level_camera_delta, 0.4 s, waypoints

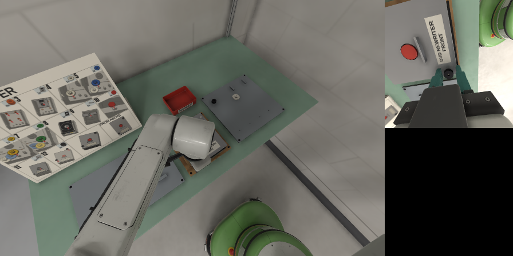R 7 488 108, 0 100 0, 56 0 -83, 34. Base. Head -34 64. Camera 540, 0 90 44, 100 0 0

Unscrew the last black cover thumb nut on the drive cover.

R500499500500500500496 B500500500
